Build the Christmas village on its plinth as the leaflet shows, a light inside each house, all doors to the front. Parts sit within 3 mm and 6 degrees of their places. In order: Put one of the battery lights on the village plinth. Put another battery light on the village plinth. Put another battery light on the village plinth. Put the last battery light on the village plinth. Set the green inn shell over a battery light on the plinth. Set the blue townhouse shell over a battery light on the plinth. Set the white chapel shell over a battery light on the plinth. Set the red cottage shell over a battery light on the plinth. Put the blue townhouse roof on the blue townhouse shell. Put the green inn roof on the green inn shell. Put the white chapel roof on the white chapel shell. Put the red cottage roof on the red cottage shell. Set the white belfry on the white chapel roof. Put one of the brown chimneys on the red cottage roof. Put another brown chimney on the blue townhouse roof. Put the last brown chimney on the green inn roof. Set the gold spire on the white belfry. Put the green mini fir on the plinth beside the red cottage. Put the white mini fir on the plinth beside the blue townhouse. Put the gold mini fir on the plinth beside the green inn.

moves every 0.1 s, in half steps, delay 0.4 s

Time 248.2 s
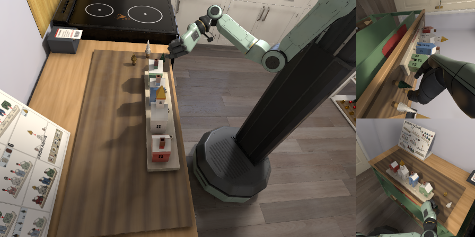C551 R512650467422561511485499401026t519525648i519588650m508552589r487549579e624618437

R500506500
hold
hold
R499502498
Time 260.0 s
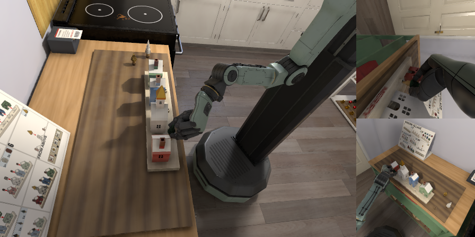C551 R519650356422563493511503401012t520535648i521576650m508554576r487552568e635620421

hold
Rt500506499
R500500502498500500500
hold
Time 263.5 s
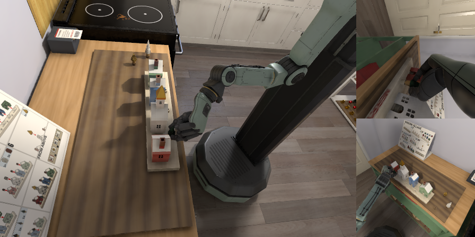C551 R519652355424564491511500401012t520534648i521576650m508554576r487552568e635620421

R500506500
hold
R500500500
hold
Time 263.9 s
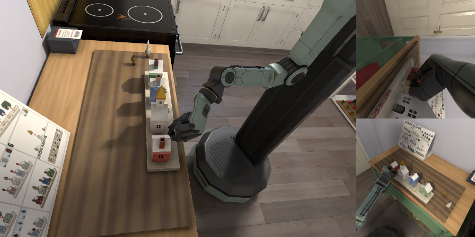C551 R519653355424564491511500401012t520534648i521576650m508554576r487552568e635620421

hold
hold
hold
hold
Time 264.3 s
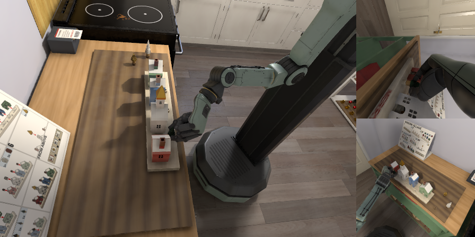C551 R519653355424564491511500401012t519535648i521576650m508554576r487552568e635620421

Rt501504499i501496499
Rt500501500i500499500
Rt500499500i500501500
hold
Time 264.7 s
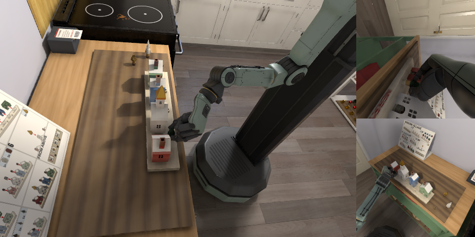C551 R519653355424564491511500401012t519535648i521576650m508554576r487552568e635620421

Rt500499500i500501500
Ri500501500
Rt500496500i499504500
Rt501491500i499508500m500501504r500498505
Ri499508500m500498509r500497508
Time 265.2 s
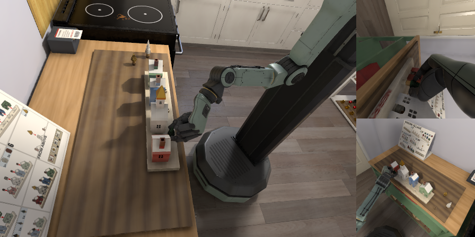C551 R519653355424564491511500401014t519533648i521578650m508554576r487552568e635620421

Rt500496500m500498509r500497508
Rm500497506r500499506
Rm500499504r500500504
Rm500500503
hold
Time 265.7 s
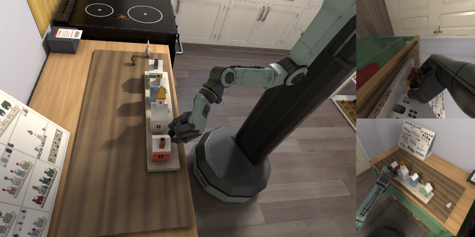C551 R519653355424564491511500401026t520525649i520586650m508553582r487549574e635620421

R502498500m500501502r500500501
R506496501
R512494501
R520492501
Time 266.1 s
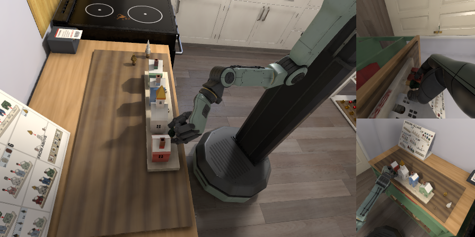C551 R519653355424564491511500401026t519525649i520587650m508552588r487549579e635620421

R528486502
R536484506
R537482517
R528484539500502500500
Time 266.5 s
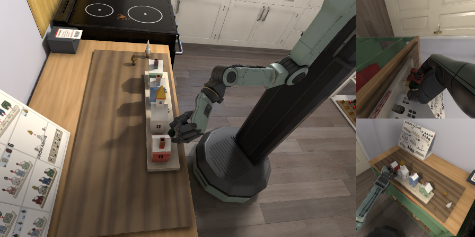C551 R521652356424564491511500401026t519525649i520587650m508552589r487549580e638620422

R514488563
R502496579500502500500
R494500587500504500500
R495498593500506500500
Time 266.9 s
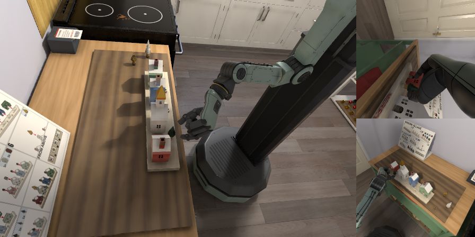C551 R529648360424564492510500401026t519525649i520587650m508552589r487549580e645620425

R494494597
R492494597501504502500
R488496596501506502500
R486502595502506500500
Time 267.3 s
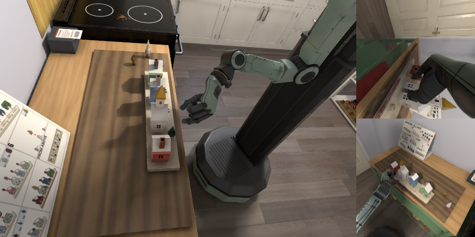C551 R529647379423564493508499400026t519525649i520587650m508552589r487549580e651620425

R486504597
R487502602502506500500
R489498602
R490498598502506500500
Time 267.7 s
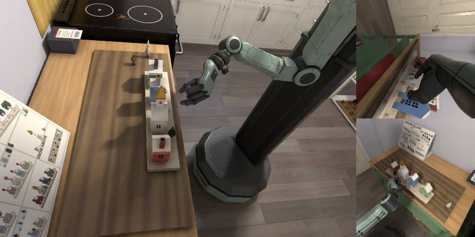C551 R527646400422563495506499400026t519525649i520587650m508552589r487549580e650620422

R488494598
R490494598502504499500
R489494600502506500500
R489494600502506500500
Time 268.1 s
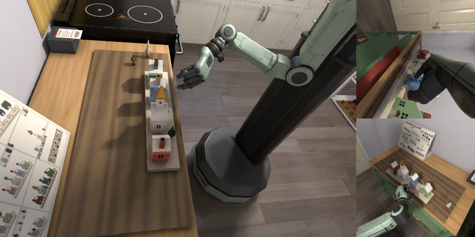C551 R525646422422562497503499400026t519525649i520587650m508552589r487549580e644620422

R488496598502506500500
R484500597502506500500
R473504592500508498500
R450508583500510498500
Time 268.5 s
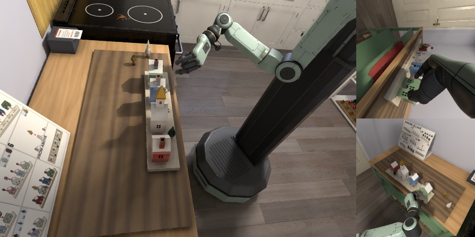C551 R523644444421562499500499400026t519525649i520587650m508552589r487549580e635620427

R436512573502512500500
R436514563502512500500
R440514554502512499500
R444518547502510499500
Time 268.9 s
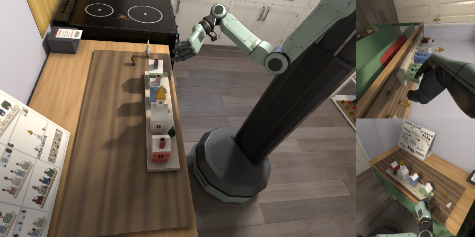C551 R516645464421562503495499400026t519525649i520587650m508552589r487549580e624618438

R450522538500508500500
R457522527
R463520516502504500500
R470518505502502500500
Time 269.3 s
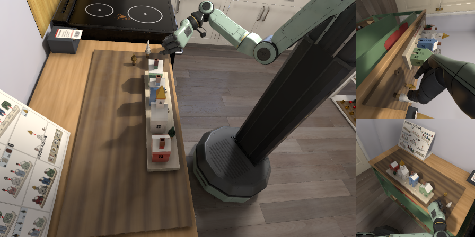C551 R503649477422562510487500401026t519525649i520587650m508552589r487549580e613613447

R477516501
R487510501
R494506501
hold
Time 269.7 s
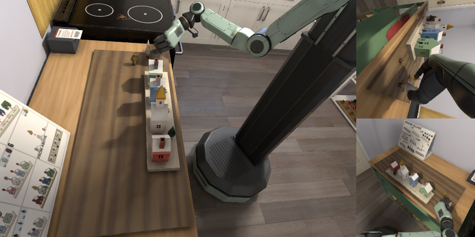C551 R494654481422562512485500401026t519525649i520587650m508552589r487549580e607610451

hold
R500500500
R498502501
R496504501
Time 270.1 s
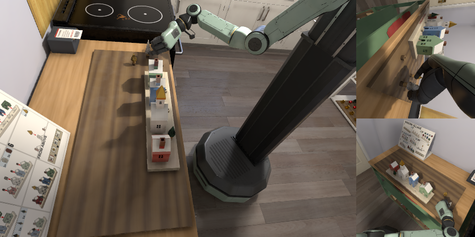C551 R492655481422562512485500401026t519525649i520587650m508552589r487549580e605609452

R494504501
R492504498
R492504500
R493504503
R493506503
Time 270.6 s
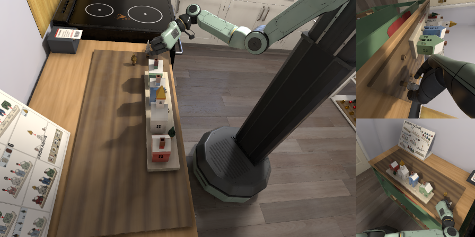C551 R492656481422562512485500401026t519525649i520587650m508552589r487549580e604609452

R493506503
R494504501
R496502499
R496500499
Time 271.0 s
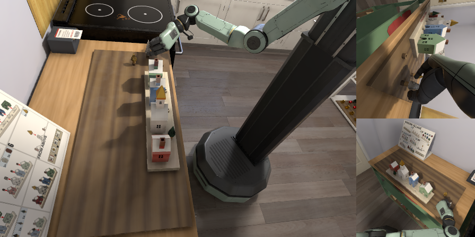C551 R490657482422562512485500401026t519525649i520587650m508552589r487549580e603608453

R498500500
hold
hold
Rt500503500i500495500
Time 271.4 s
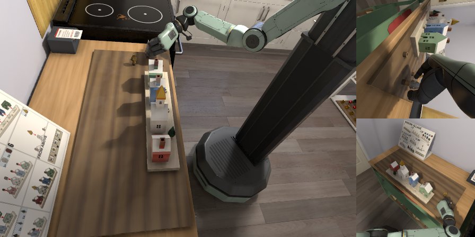C551 R489658482422562512485500401026t519525649i520587650m508552589r487549580e601607454

Rt500505500i500494500
Ri500494500
Rt500504500i501494500
Rt500503500i501494500
Rt500504500i501494500
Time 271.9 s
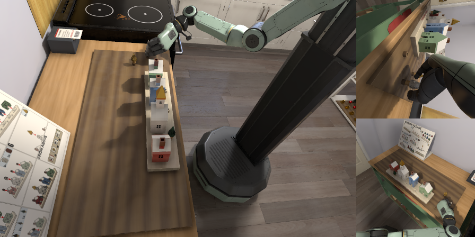C551 R488658482422562512485500401023t519526649i520585650m508552589r487549580e601607454

R500500500t500504500i501494500
Rt500499500i500498500
Rt500503499i500495498r500500499
Rt501508498i501491497m500500496r500500496
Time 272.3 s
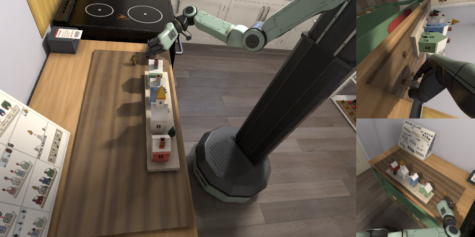C551 R488658482422562512485500401015t520531649i521577650m508552589r487549580e601607454

Ri501493498
Ri501493498m500500496r500500496
Rm500500496r500500497
Rm500500496r500500497
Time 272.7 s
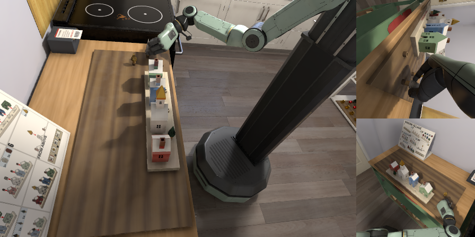C551 R488658482422562512485500401013t520531649i521575650m508553589r487549579e601607454

Rm500500496r500501497
R500498500
R502494500m500500496r500501497
R502486500
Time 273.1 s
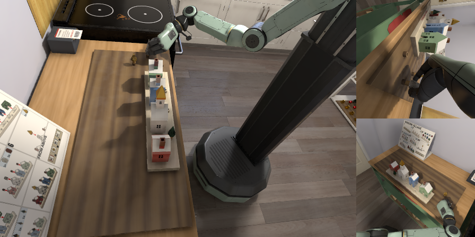C551 R488658482422562512485500401012t520532648i521574650m508553583r487549574e601607454

R500478500m500500497r500501497
R500470500m500501498
R502462500
R515462495r500501499
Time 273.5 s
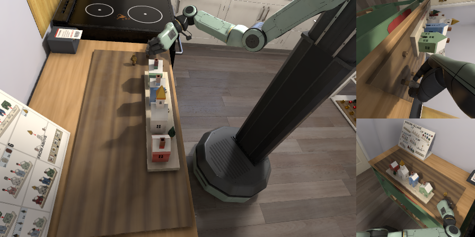C551 R488657482422562512485500401012t520532648i521574650m509553579r487550570e602607454

R535470481500498500500
R550482470502496500500
R561492465502494500500
R573496461502494500500
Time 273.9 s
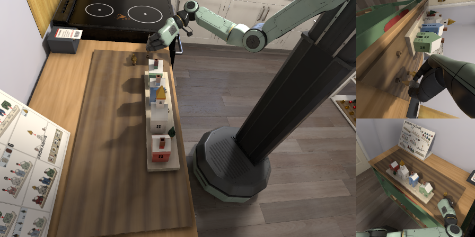C551 R489650482422561512485500401013t520532648i521574650m509554576r487551568e603608453

R581498459502492499500
R577498450502492499500
R566496437502492500500
R547496421502492500500
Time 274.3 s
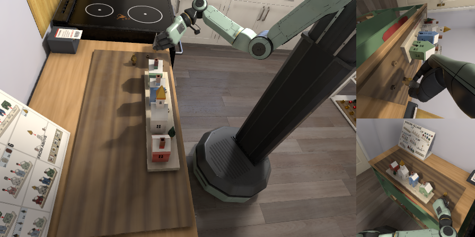C551 R501646475422561510488501401013t520532648i521574650m509554576r487552567e614614445

R527496410500492500500
R514496405500492500500
R510498404500490500500
R508500403498490500500
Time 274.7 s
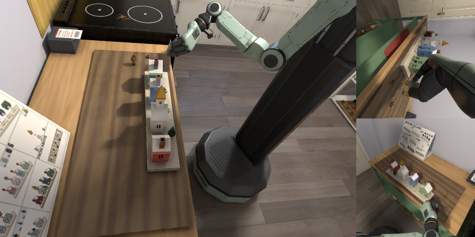C551 R517645463422561508493504400013t520532648i521574650m509554576r487552567e627619434

R510502404498492500500
R512500404500492502500
R514498405498492501500
R511498406498492501500
